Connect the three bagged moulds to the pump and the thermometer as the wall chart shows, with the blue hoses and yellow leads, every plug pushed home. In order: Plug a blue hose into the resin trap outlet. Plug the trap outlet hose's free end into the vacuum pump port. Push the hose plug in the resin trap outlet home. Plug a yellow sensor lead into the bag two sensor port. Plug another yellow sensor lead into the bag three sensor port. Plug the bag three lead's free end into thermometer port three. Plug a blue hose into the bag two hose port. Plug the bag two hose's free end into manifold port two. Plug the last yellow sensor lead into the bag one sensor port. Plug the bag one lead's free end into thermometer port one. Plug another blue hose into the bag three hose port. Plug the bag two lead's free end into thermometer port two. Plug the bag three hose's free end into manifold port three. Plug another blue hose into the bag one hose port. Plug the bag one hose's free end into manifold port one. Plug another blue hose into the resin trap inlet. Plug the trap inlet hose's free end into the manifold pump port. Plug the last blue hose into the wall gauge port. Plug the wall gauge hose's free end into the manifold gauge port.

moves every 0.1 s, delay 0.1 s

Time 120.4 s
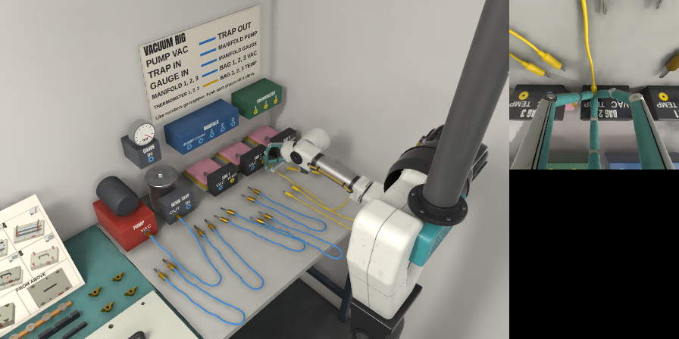C540 R514762572447570548416462462003t500491698i508505698m495503698e605717463

hold
hold
Rt500499500i499499500
Rt500495501i503501501m495503501
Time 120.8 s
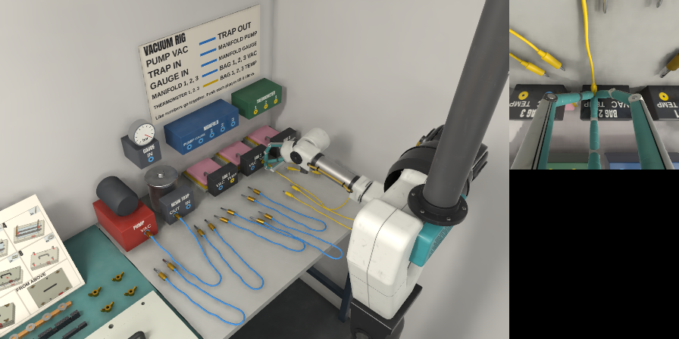C540 R514762572447570548416462462003t500492698i508505698m495503698e605717463

Rt500491501i508504501m490506501
Rt500491501i509505501m490506501
hold
hold
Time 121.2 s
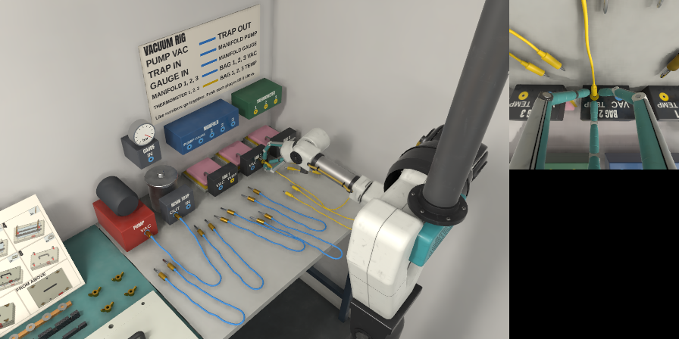C540 R514763572447570548416462462022t500482699i516509699m486508699e605717463

R500498498501500500500m497502501
R501499497502500502500m496502501
R502501496504500504500
R504502496507500506500m496502501
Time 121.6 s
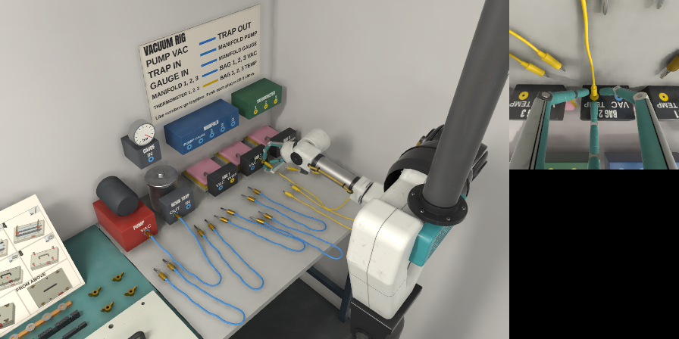C540 R514763572446569549416462462025t500481699i517510699m485509699e605718462

R504504495508501508500m497502501
R505505494509501509500m499500501
R504505494509501509500m501499500
R505505494510501509500
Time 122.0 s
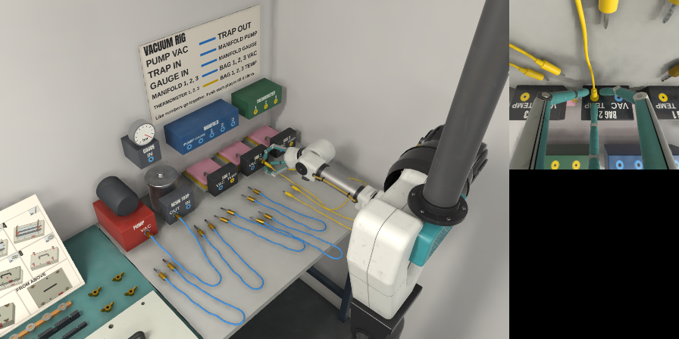C540 R515764571441560555419458459027t500481699i517510699m481511700e608720457

R504504495508501508500m502499499
R503503495506501506500
R502501497504501504500
hold
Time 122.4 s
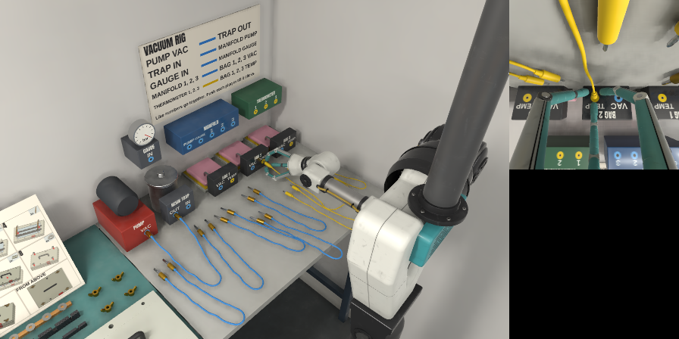C540 R516765570437550560422455456026t500481699i517510699m483509699e610723451

R500499498
hold
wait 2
R499500498t500502500i498499500m502499500
R498501499t500504499i495497499m505497499
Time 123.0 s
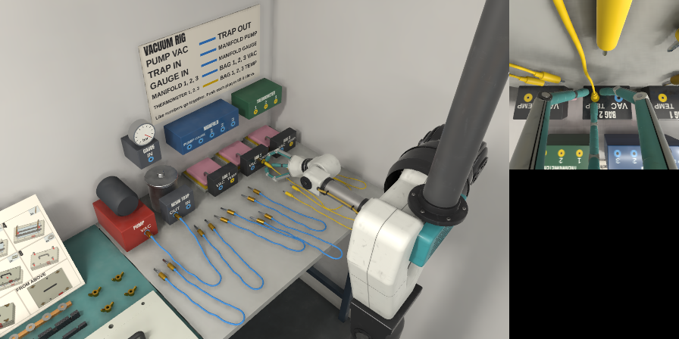C540 R517765570437548561423454456026t500481699i517510699m483509699e609723449

Rt500501500i498499500m501500500
Rt500504499i495497498m505497498
Rt500499501i501501501m499501501
R500498498t500501501i499500501m500500501
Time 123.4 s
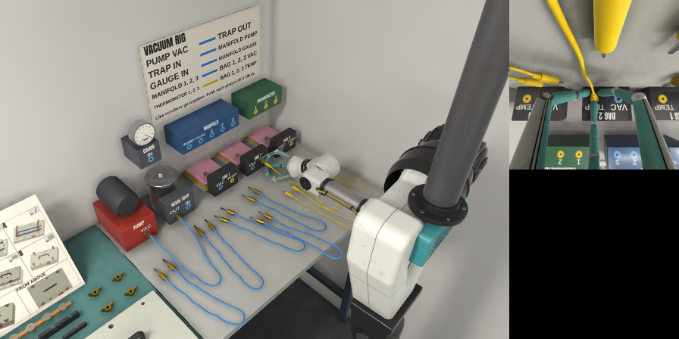C540 R516766570437548561423454456016t500485699i512507698m488507698e609723449

Rt500503501i498499501m502499501
Rt500505500i496497500m504498500
Rt500506500i496497500m504498500
Rt500501500i496497500m499500500
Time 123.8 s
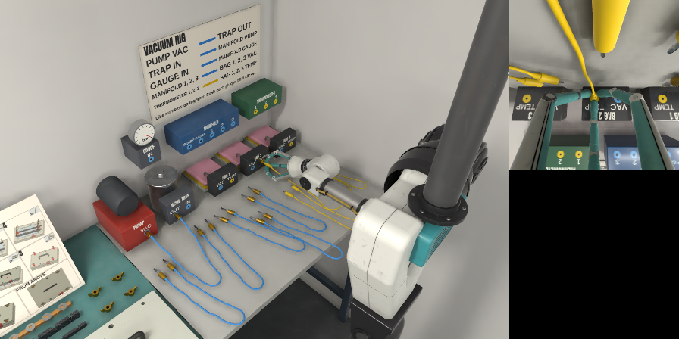C540 R516766570437548561423454456012t500488700i511506700m489507700e609723449

Rt500504498i495497498m505497498
Rt500510495i488493494m513492494
Rt500513495i486492493m516491494
Rt500511496i486491494m514492494
